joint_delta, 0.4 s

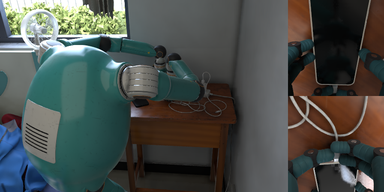R joints 77 28 -46 75 -119 96 76, 541 -57 750, -6 7 -100, -91 41 8, 0, tips 0 -11 128, 12 1 129, -12 11 131. L joints 100 28 -82 62 -94 77 29, 581 29 762, 0 0 -100, 89 -45 0, 68, tips 0 44 145, 12 -41 147, -12 -41 147. Torso joints 420. Base. Camera -654 -791 1585, 69 53 -50, 58 -81 -5

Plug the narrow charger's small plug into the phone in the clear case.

R500499499499500499500500t500503499i500500500m500495497 L500498500496502502498486t500468493i500524496m500527495 B500500500
